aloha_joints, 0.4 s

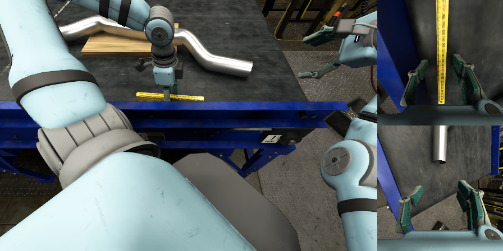R joints 74 -22 63 20 -104 84, 557 83 176, 33 58 -75, 69 40 61, 78. L joints -14 120 131 104 -60 -9, 278 349 28, -1 0 -100, 77 64 0, 55. Torso joints 269. Camera 68 49 435, 37 37 -85, 71 -71 0
[-0.250, 2.096, 2.285, 1.815, -1.045, -0.159, 0.46, 1.290, -0.390, 1.106, 0.354, -1.820, 1.467, 0.65, 0.269]

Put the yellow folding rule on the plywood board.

[-0.252, 2.094, 2.284, 1.812, -1.045, -0.168, 0.33, 1.290, -0.390, 1.106, 0.354, -1.820, 1.467, 0.65, 0.269]
